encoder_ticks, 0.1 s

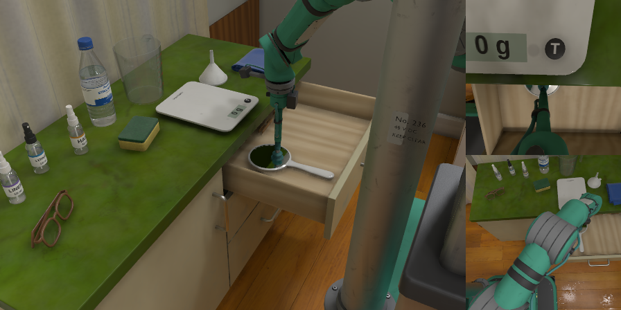R joints -53 48 25 63 -13 50 -61, 447 509 13, 0 0 -100, 98 19 0, 0. Torso joints 310. Camera -424 122 757, 68 41 -61, 49 -87 -4
1448,2598,2338,2768,1901,2615,1351,0,310

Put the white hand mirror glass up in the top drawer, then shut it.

1448,2598,2338,2768,1900,2615,1352,40,310
